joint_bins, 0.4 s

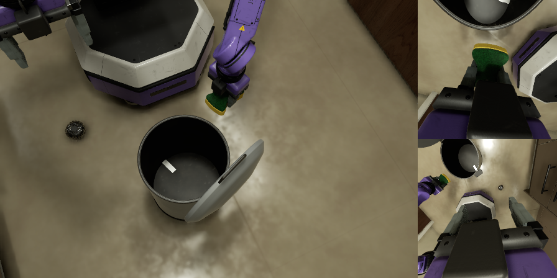R joints 170 22 23 91 10 -106 56, 462 -227 787, 0 0 -100, 0 -100 0, 94. L joints 125 1 25 98 -24 -40 -14, 480 93 394, -1 -3 -100, -93 -37 2, 43. Torso joints 305. Camera 862 -158 1278, -30 17 -94, 42 91 3

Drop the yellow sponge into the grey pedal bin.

128 128 128 128 128 128 128 255 102 103 147 64 147 103 132 110 128
